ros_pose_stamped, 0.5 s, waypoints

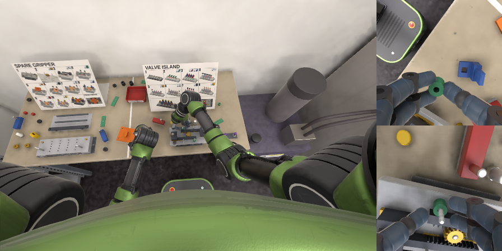R 464 5 79, -8 -7 -99, 35 -94 4, 22, tips 0 -21 145, 12 19 146, -12 19 146. L 371 182 129, 0 0 -100, 84 54 0, 5, tips 0 12 144, 12 -12 146, -12 -10 146. Base. Head -4 67. Camera 91 -3 965, 39 -3 -92, -7 -100 0
right_pose: {position: {x: 0.4637, y: 0.0054, z: 0.0794}, orientation: {x: 0.983, y: 0.177, z: -0.045, w: 0.029}}
right_gripper: {position: 0.0224}
right_thumb: {thumb_x: 0.0000, thumb_y: -0.0206, thumb_z: 0.1450}
right_index: {index_x: 0.0115, index_y: 0.0188, index_z: 0.1459}
right_middle: {middle_x: -0.0115, middle_y: 0.0190, middle_z: 0.1461}
left_pose: {position: {x: 0.3709, y: 0.1818, z: 0.1289}, orientation: {x: -0.479, y: -0.878, z: 0.000, w: 0.000}}
left_gripper: {position: 0.0054}
left_thumb: {thumb_x: 0.0000, thumb_y: 0.0116, thumb_z: 0.1445}
left_index: {index_x: 0.0115, index_y: -0.0121, index_z: 0.1459}
left_middle: {middle_x: -0.0115, middle_y: -0.0096, middle_z: 0.1459}
base: {forward: 0.0000, left: 0.0000, turn_left: 0.000}
head: {pan: -0.072, tilt: 1.164}

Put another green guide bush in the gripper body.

right_pose: {position: {x: 0.4662, y: -0.0077, z: 0.1199}, orientation: {x: 0.989, y: 0.135, z: -0.043, w: 0.028}}
right_gripper: {position: 0.0258}
right_thumb: {thumb_x: 0.0000, thumb_y: -0.0218, thumb_z: 0.1454}
right_index: {index_x: 0.0115, index_y: 0.0208, index_z: 0.1469}
right_middle: {middle_x: -0.0115, middle_y: 0.0211, middle_z: 0.1469}
left_pose: {position: {x: 0.3719, y: 0.1637, z: 0.1297}, orientation: {x: -0.315, y: -0.949, z: -0.001, w: -0.010}}
left_gripper: {position: 0.0000}
left_thumb: {thumb_x: 0.0000, thumb_y: 0.0020, thumb_z: 0.1409}
left_index: {index_x: 0.0115, index_y: -0.0020, index_z: 0.1418}
left_middle: {middle_x: -0.0115, middle_y: -0.0018, middle_z: 0.1428}
base: {forward: 0.0003, left: 0.0001, turn_left: 0.000}
